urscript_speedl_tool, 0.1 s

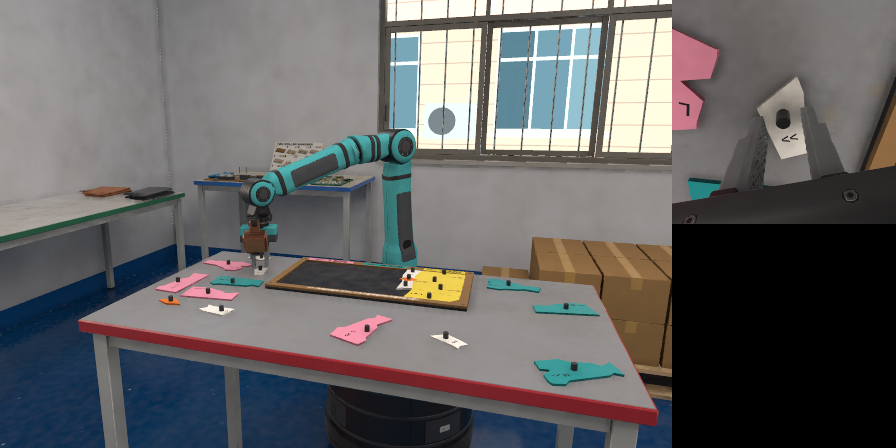R -238 449 1499, 1 100 0, 100 -1 2, 28. Base. Camera 477, 0 21 98, 100 0 0

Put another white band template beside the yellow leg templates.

speedl(in_tool([-0.001, 0.000, 0.007, 0.00, 0.00, 0.00]), a=5)
rq_move(189)
set_base([0.000, 0.000, 0.00])
